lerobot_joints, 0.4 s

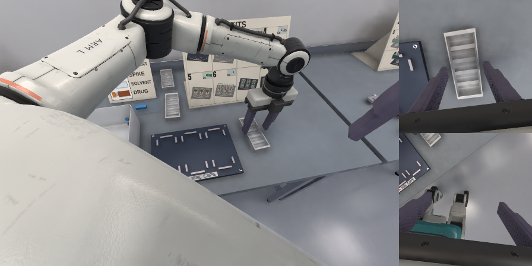R joints 110 35 -67 109 -61 115 -97, 345 -143 322, 0 0 -100, 0 -100 0, 128. L joints 94 12 -105 73 98 -78 105, 523 48 42, 0 0 -100, 71 -70 -1, 69. Torso joints 384. Base. Head 32 55. Camera 132 39 483, 49 31 -81, 53 -85 0
{"right_j1.pos": 109.6, "right_j2.pos": 35.5, "right_j3.pos": -67.4, "right_j4.pos": 108.8, "right_j5.pos": -61.4, "right_j6.pos": 115.2, "right_j7.pos": -96.9, "right_grip.pos": 100, "left_j1.pos": 93.6, "left_j2.pos": 12.4, "left_j3.pos": -105.0, "left_j4.pos": 72.8, "left_j5.pos": 97.8, "left_j6.pos": -77.8, "left_j7.pos": 104.7, "left_grip.pos": 54, "t1.pos": 384.5, "forward.pos": 0.0, "left.pos": 0.0, "turn_left.pos": 0.0, "pan.pos": 32.1, "tilt.pos": 54.5}

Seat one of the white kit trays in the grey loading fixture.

{"right_j1.pos": 109.6, "right_j2.pos": 35.5, "right_j3.pos": -67.4, "right_j4.pos": 108.8, "right_j5.pos": -61.4, "right_j6.pos": 115.2, "right_j7.pos": -96.9, "right_grip.pos": 100, "left_j1.pos": 92.9, "left_j2.pos": 12.4, "left_j3.pos": -105.2, "left_j4.pos": 72.9, "left_j5.pos": 97.1, "left_j6.pos": -77.1, "left_j7.pos": 104.8, "left_grip.pos": 54, "t1.pos": 384.6, "forward.pos": 0.0, "left.pos": 0.0, "turn_left.pos": 0.0, "pan.pos": 32.1, "tilt.pos": 54.5}
